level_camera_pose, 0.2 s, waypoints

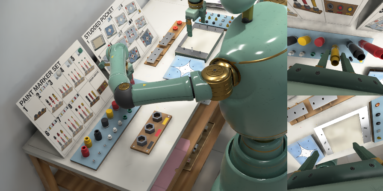R 112 1236 1710, 0 100 0, 58 0 81, 110. L -230 1301 1383, 0 100 0, 55 0 83, 37. Base. Camera 1379, -8 69 72, 99 11 0
R528809678500600500558500581110 L443825596500600500555500583037 B500500500

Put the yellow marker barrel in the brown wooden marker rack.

L443825596500600500555500583000
